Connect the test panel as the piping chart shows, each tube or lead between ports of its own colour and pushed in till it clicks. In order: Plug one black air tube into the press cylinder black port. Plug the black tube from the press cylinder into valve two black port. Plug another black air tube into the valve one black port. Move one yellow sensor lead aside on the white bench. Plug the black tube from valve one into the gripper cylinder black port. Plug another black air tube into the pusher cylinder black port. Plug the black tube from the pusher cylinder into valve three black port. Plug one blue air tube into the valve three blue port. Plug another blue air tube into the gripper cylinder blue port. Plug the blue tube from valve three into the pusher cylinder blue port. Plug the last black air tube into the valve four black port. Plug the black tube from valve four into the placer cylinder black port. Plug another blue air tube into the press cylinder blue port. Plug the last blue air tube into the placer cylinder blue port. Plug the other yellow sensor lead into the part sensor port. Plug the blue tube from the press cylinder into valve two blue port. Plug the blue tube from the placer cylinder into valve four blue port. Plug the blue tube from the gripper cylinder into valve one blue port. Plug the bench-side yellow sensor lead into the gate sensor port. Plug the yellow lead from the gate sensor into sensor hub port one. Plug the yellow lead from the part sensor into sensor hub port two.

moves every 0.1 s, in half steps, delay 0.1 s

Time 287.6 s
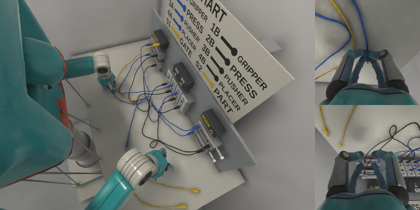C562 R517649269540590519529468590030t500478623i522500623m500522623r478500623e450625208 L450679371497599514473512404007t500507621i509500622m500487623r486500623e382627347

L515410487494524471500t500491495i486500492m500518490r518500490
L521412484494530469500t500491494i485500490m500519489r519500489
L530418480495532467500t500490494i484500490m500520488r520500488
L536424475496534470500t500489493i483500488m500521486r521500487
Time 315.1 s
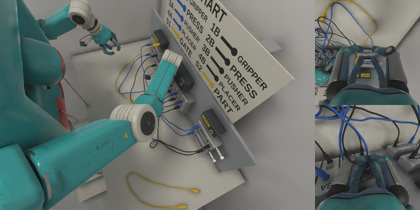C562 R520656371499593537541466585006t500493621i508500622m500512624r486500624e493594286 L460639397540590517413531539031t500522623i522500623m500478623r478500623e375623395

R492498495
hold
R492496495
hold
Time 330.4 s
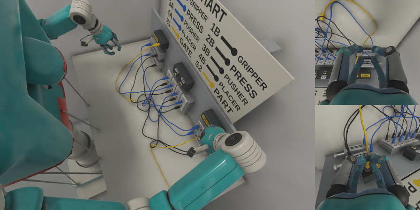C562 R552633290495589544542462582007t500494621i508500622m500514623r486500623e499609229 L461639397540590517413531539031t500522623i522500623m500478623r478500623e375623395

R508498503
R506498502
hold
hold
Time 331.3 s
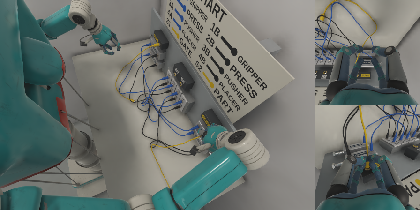C562 R555633292494590544542463583007t500494621i508500622m500514623r486500623e501608231 L460639397540590517413531539031t500522623i522500623m500478623r478500623e375623395

R521496508
hold
hold
hold
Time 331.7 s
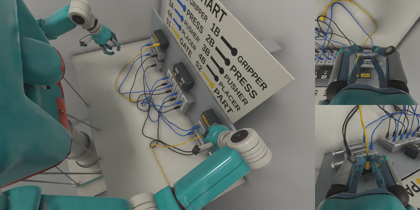C562 R556633292493590544542463583007t500494621i508500622m500514623r486500623e502607232 L460639397540590517413531539031t500522623i522500623m500478623r478500623e375623395

R517496507
R519496508
hold
hold
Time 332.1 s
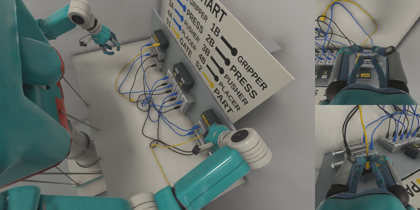C562 R556633292493590544542463583007t500494621i508500622m500514623r486500623e502607232 L460639397540590517413532539031t500522623i522500623m500478623r478500623e375623395

R506496502
R494496498e486514497
R492496497
hold
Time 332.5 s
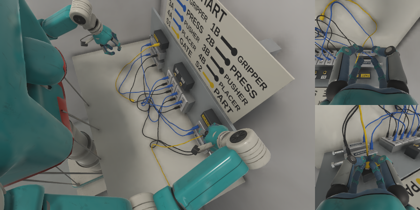C562 R556633292495590544542462582007t500494621i508500622m500514623r486500623e501608231 L461639397540590517413531539031t500522623i522500623m500478623r478500623e375623395

hold
hold
hold
R496496498t500512492i480500486
R498496498t500506495i487500491m500483489r518500489
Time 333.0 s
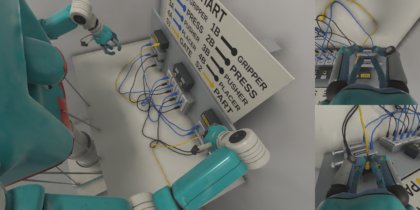C562 R555633292495590544542462582007t500494621i508500622m500514623r486500623e500609232 L461639397540590517413531539031t500522623i522500623m500478623r478500623e375623395

R496496498t500493500i503500498m500497496r503500496
R494496498t500485502i514500501m500507499r493500499
R490494495502500498500t500483503i516500502m500509500r491500500
R490490495502502494500t500486503i514500503m500510501r491500501
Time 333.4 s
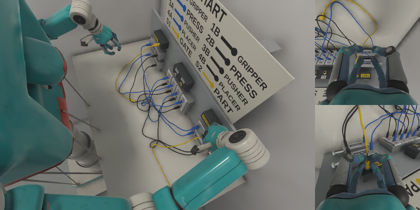C562 R555633292495589544542462582019t500485622i514500621m500517622r483500622e500609232 L461639397540590517413531539031t500522623i522500623m500478623r478500623e375623395

R493480491507506490500t500495501i506500501m500505501r495500501
R493470485511514487500r499500501
R492458471516526481500t500501499m500499500
R489450455518538477500t500501500
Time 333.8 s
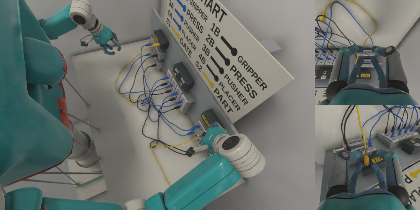C562 R554628290506587550545453576034t500476623i523500623m500524623r477500623e496611228 L461639397540590517413531539031t500522623i522500623m500478623r478500623e375623395

R487456437516544479500t500501500
R486468427513546485500
R488482421509548491500
R488496419504546496500e438524477
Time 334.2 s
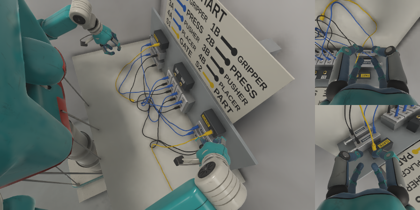C562 R552620275534579552559439553032t500477623i523500623m500523623r477500624e483618219 L460639397540590517413531539031t500522623i522500623m500478623r478500623e375623395

R486512417500544500500
R484528417496542506500
R486540419493540511500
R488550423493540515500
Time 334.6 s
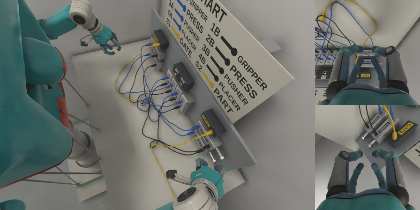C562 R549624257547580537575441531032t500477623i523500623m500523623r477500624e470622214 L460639397540590517413531539031t500522623i522500623m500478623r478500623e375623395

R487560431492536519500
R489566437492534523500
R491572441490532525500
R490576447490530527500
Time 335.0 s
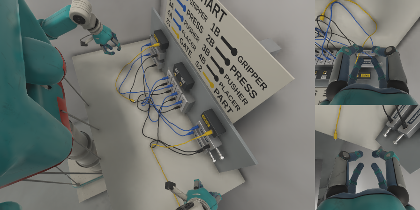C562 R547638242542588520589455512032t500477623i523500623m500523623r477500624e463624212 L460639397540590517413531539031t500522623i522500623m500478623r478500623e375623395

R490580453488528531500
R491582457487526533500
R493582463487526533500
R494582471488524531500
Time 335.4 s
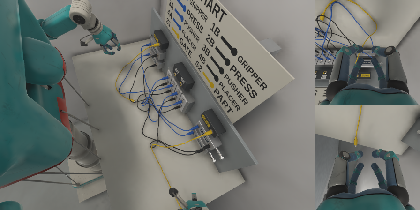C562 R544657232522597506597478496032t500477623i523500623m500523623r477500624e464624213 L460639397540590517413531539031t500522623i522500623m500478623r478500623e375623395

R496570480490520525500
R495554486493516517500
R496530494495510510500
R498512498498504506500
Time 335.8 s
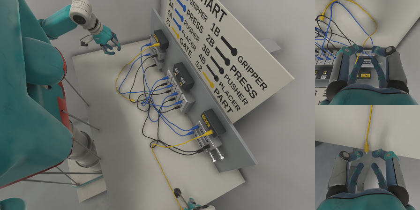C562 R543670228506600498598493484032t500477623i523500623m500523623r477500624e469623216 L460639397540590517413531539031t500522623i522500623m500478623r478500623e375623395

R500502500
hold
hold
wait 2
R496512504496502496500
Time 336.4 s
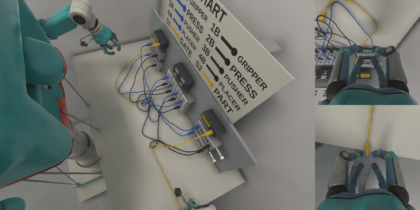C562 R543672227504600497598496482032t500477623i523500623m500523623r477500624e470623217 L460639397540590517413531539031t500522623i522500623m500478623r478500623e375623395

R493526510490502493500
R491538511489500493500
R491542511489500493500
R491542507492500493500
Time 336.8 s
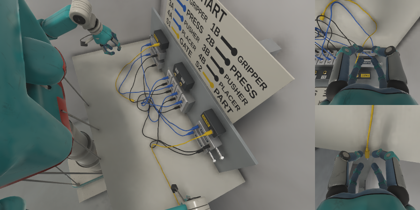C562 R542679229508599490598490482032t500477623i523500623m500523623r477500624e467624218 L460639397540590517413531539031t500522623i522500623m500478623r478500623e375623395

R494536506494500496500
R498522502
R500510502
R500502500
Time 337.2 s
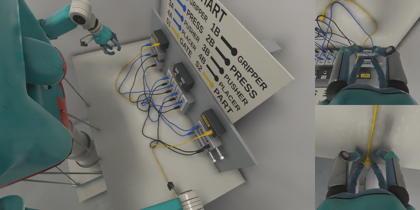C562 R541686230510599486598487482032t500478623i523500623m500523623r477500624e465626220 L460639397540590517413531539031t500522623i522500623m500478623r478500623e375623395

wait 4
Rt500504500i496500500m500496500r506500499
hold
Rt500504500i496500500m500496500
R500498498t500504500i496500500m500496500r505500500
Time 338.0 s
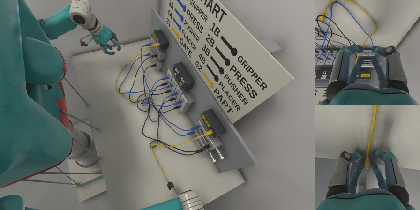C562 R541686230510599487598487482025t500482623i520500623m500520623r482500623e466626220 L460639397540590517413531539031t500522623i522500623m500478623r478500623e375623395

Rt500504500i496500500m500496500
Rt500504500i496500500m500495500r504500500
Rt500504500i496500500m500501500r499500500
Rt500504500i496500500m500501500r499500500
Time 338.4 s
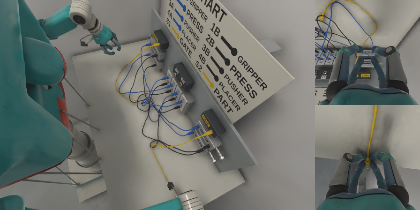C562 R541686230510599487598487482017t500486623i516500623m500517623r485500623e466625220 L460639397540590517413531539031t500522623i522500623m500478623r478500623e375623395

Rt500504501i496500501
Rt500504500i495500500
Rt500501500i499500500m500499500r501500500
Rt500507496i489500494m500488495r511500495
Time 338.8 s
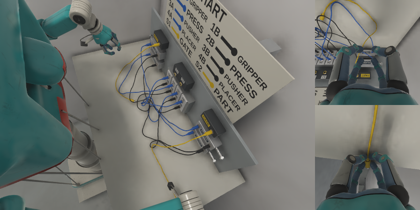C562 R541686230510599487598487482015t500490624i512500624m500518623r484500623e466625220 L460639397540590517413531539031t500522623i522500623m500478623r478500623e375623395

Rt500513492i481500488m500479489r520500489
Rt500517489i475500483m500475485r525500485
hold
Ri477500485
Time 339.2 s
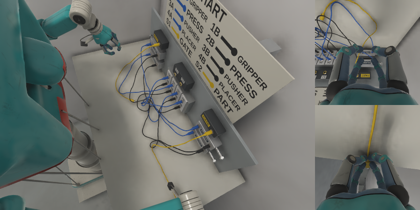C562 R541686230510599487598487482010t500492622i510500622m500515623r486500622e466625220 L460639397540590517413531539031t500522623i522500623m500478623r478500623e375623395

Ri478500485
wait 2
R498492500
R498480500502500498500
R496454498504498494500
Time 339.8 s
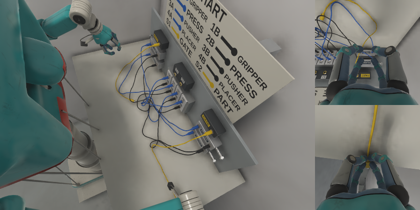C562 R541685230510599487598487482010t500492622i510500622m500515623r486500623e465626220 L460639397540590517413531539031t500522623i522500623m500478623r478500623e375623395

R494430500507496492500
R492410505511490489500
R489400511513484485500
R486398519515482483500
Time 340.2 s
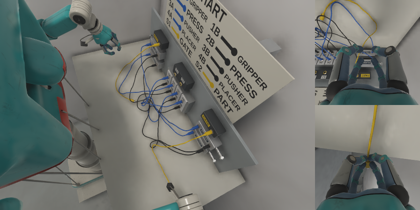C562 R540672230517598492597482485010t500492622i510500622m500515623r486500623e461626217 L460639397540590517413531539031t500522623i522500623m500478623r478500623e375623395

R486400527518480481500
R485406535516478479500
R483412541516476479500
R482420551516476479500
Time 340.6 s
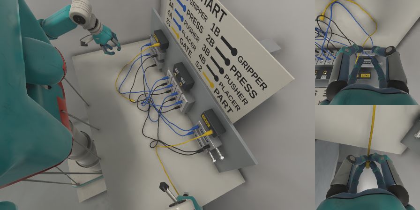C562 R538651236531595507595469497010t500492622i510500622m500515623r486500623e456625213 L460639397540590517413531539031t500522623i522500623m500478623r478500623e375623395

R481426561514474479500
R482432571512474481500e497506518
R482438577512474481500e502506522
R481448583510474481500e504506522
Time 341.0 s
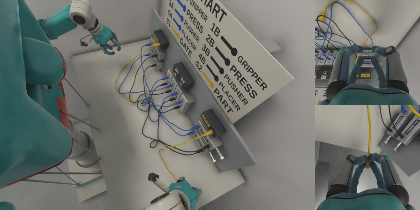C562 R534634249542588523588454510010t500492622i510500622m500515623r486500623e455626214 L460639397540590517413531539031t500522623i522500623m500478623r478500623e375623395

R479456587505474482500e508506525
R479462593503474484500e516506531
R480470599501474486500
R480478603499476488500
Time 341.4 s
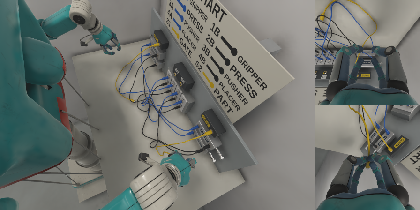C562 R530624268548580536578442524007t500495621i509500622m500515623r487500623e457627220 L460639397540590517413531539031t500522623i522500623m500478623r478500623e375623395

R480484603495476490500
R478490603493476491500
R480496605490476493500
R480502605486478497500
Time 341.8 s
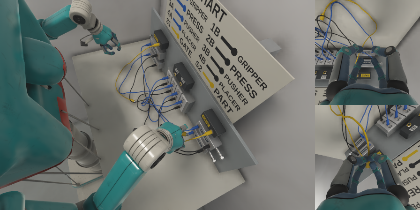C562 R526621291547578541567438540007t500495621i509500622m500515623r487500623e464627229 L460639397540590517413531539031t500522623i522500623m500478623r478500623e375623395

R480504605484478499500
R482508603482478503500
R483510595482480505500
R487506557488486503500
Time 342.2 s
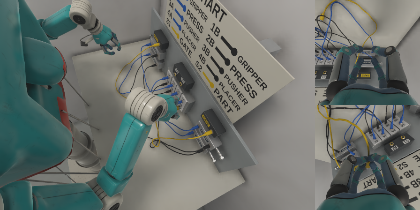C562 R522623314541582540559443557007t500495621i509500622m500515623r487500623e473625244 L460639397540590517413531539031t500522623i522500623m500478623r478500623e375623395

R494500520
hold
hold
hold
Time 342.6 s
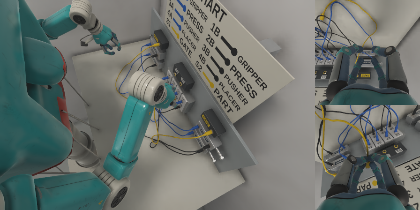C562 R520624321538585537556447564007t500495621i509500622m500515623r487500623e476623250 L460639397540590517413531539031t500522623i522500623m500478623r478500623e375623395

hold
Re523492482
R500498498e555480462
Re570470453
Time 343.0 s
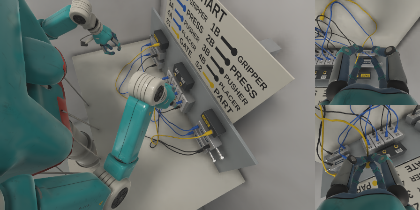C562 R520624322538585537556447564007t500495621i509500622m500515623r487500623e478622248 L460639397540590517413531539031t500522623i522500623m500478623r478500623e375623395

Re572462455
Re571456459
Re569450463
R500498498e567444467
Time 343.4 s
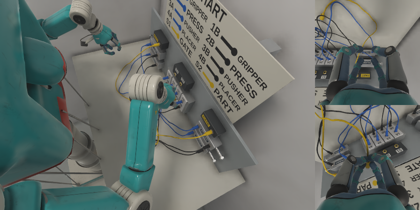C562 R520624322538585537556447564007t500495621i509500622m500515623r487500623e493614239 L461639397540590517413531539031t500522623i522500623m500478623r478500623e375623395

Re562440471
R500498500e560436481
R494504532492494503500e554440524
R489514569481484507500e536456579
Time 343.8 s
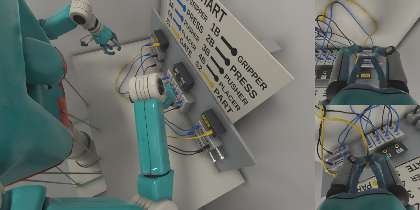C562 R520624322538585537556447564007t500495621i508500621m500515623r487500623e507602233 L461639397540590517413531539031t500522623i522500623m500478623r478500623e375623395

R485518593475480510500e515470612
R483520595471478512500
R485522585471478514500
R488522575473480514500
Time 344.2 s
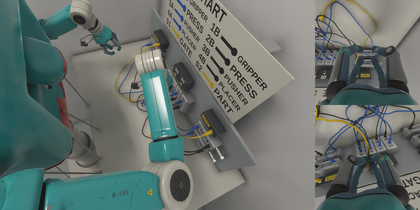C562 R517628339528592526549463579007t500495621i508500621m500515623r487500623e512593254 L461639397540590517413531539031t500522623i522500623m500478623r478500623e375623395

R489520563475482514500
R492518554477484512500
R497514538483488509500
R500510522489494507500
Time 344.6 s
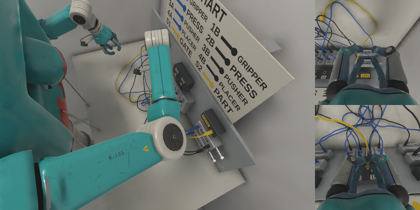C562 R515634353515598511540484590007t500495621i508500621m500515623r487500623e508587275 L460639397540590517413531539031t500522623i522500623m500478623r478500623e375623395

R501506510496498504500
hold
R500498500
R500498500
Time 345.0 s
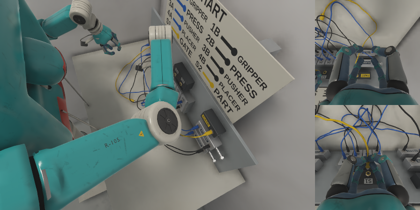C562 R515636356511599506537490592007t500495621i508500621m500515623r487500623e505585280 L460639397540590517413531539031t500522623i522500623m500478623r478500623e375623395

hold
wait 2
R510498505498498500500
R521498510498498502500
R525496514
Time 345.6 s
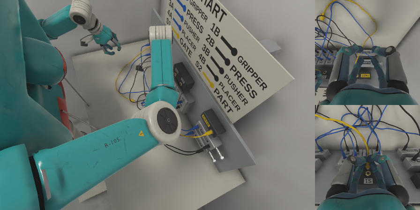C562 R515636356512599506537490592007t500495621i508500621m500515623r487500623e505584281 L460639397540590517413531539031t500522623i522500623m500478623r478500623e375623395

R525498512
R521502510500498500500
R515502507
R512500505
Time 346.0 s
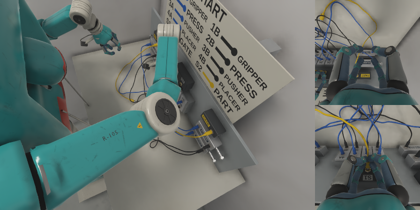C562 R521636359510599505537491593007t500495621i508500621m500515623r487500623e504581285 L461639397540590517413531539031t500522623i522500623m500478623r478500623e375623395

R508498503
hold
hold
R508496503
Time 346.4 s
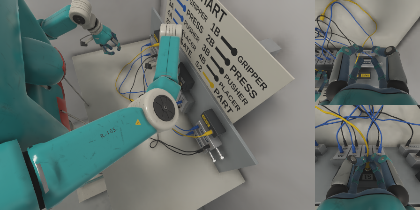C562 R523637360510599505536491593007t500495621i508500621m500515623r486500623e504580286 L460639397540590517413531539031t500522623i522500623m500478623r478500623e375623395

R510494505
R514494505
R517494507
R519494508
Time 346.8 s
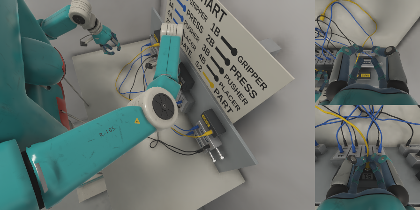C562 R523637360509599505536492593007t500495621i508500621m500515623r486500623e503580287 L460639397540590517413531539031t500522623i522500623m500478623r478500623e375623395

R519494508
R515494507
hold
hold
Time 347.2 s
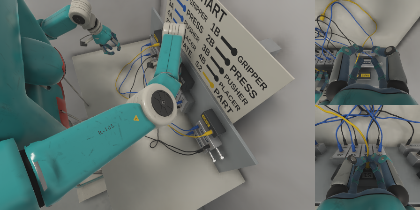C562 R524637361509599505536492593007t500494621i508500621m500515623r486500623e503579288 L460639397540590517413531539031t500522623i522500623m500478623r478500623e375623395

hold
hold
R504496502
R494498498
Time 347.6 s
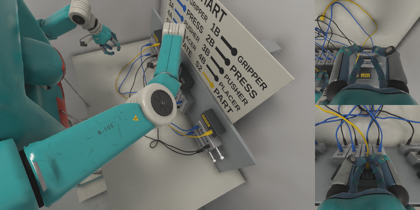C562 R524637361509599505536492593007t500494621i508500621m500515623r486500623e503579288 L460639397540590517413531539031t500522623i522500623m500478623r478500623e375623395

R492498497
hold
hold
R496498500t500511493i480500487r523500485 L496496498498502500500t500496500i496500500m500504500r504500500
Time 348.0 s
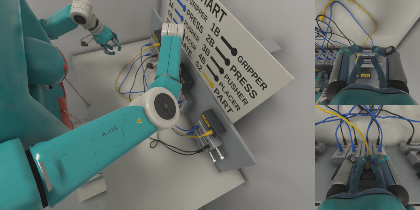C562 R524637361511599506536491593007t500495621i508500621m500515623r486500623e503580286 L461639397540590517413531539031t500522623i522500623m500478623r478500623e375623395

R498498500t500505496i487500492m500483490r517500490 L494494496494502498500t500497499i496500499m500505499r504500499
Rt500493501i502500499m500496497r503500497 L489494491485504491500t500492497i488500495m500513495r512500495
R494496498t500485502i512500501m500505500r493500500 L481494482475506484500t500498499i498500499m500503499r502500499
R492494497t500484503i514500502m500507500r492500500 L474494476466510475500t500494497i491500496m500509495r509500496
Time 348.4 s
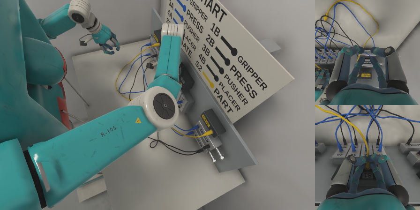C562 R524637361510599505536491593009t500493620i509500621m500515623r486500623e503580287 L460639396543590511415536538021t500518622i517500622m500483622r483500622e372623394

R490490495t500488502i513500502m500508501r492500500 L468496469460512469500t500502502i504500503m500495503r496500503
R489480493t500496501i506500502m500504501r495500501 L466498467469518463500t500498500i496500499m500504499r504500499
R487468489502500502500i502500500r498500500 L469498465483524459500t500492496i489500494m500512494r511500494e401466452
R486454479504500504500 L471500466505528458500t500502501i503500502m500496502r496500502e411462455
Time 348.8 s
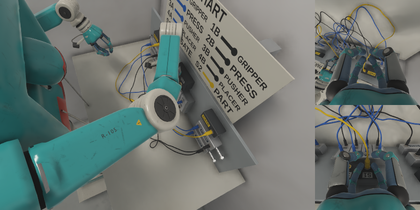C562 R522635360511599505536491593031t500478623i522500623m500522623r478500623e504580285 L454638389561578484429562534016t500516622i514500621m500486622r486500622e354619387

R484448469506500504500r501500500 L474502468525528462500m500492503e425460464
R489452463508500505500 L480506470541528469500e442464471
R491462465508500505500 L486508475548526476500e458472475
R496476476 L490512479553524484500
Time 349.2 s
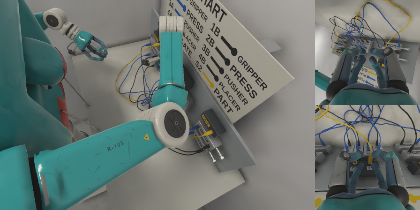C562 R520626355508599509536489593030t500478623i522500623m500522623r478500623e510581277 L449638383575563479453572551018t500516622i515500622m500485622r485500622e338611379

R497486488502500502500 L493514481559522491500i501500500
R498494496 L497516486560522499500
L501518488558522507500
L503520490555522514500e520520481
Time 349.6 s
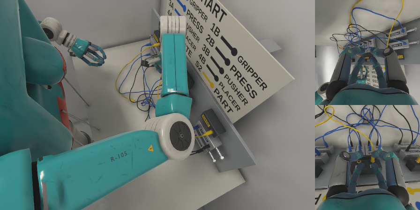C562 R519622351506599512536486592030t500478623i522500623m500522623r478500623e512582273 L448642379578562493474543587022t500518623i517500623m500482623r482500623e334609374

L507524492553524520500e529526488
L508526495548528526500e539530509
L508530497546530532500e550532526
L512534499539532537500e563534541
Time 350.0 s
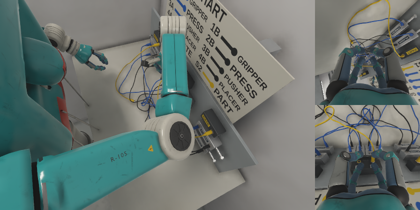C562 R519622351506599512536486592030t500478623i522500623m500522623r478500623e512582273 L449648377569572506489503599022t500518623i517500623m500482623r482500623e340614373

L514536501531534541500e574534550
L516538503523534544500
L516542503515536545500
L516544505506536547500
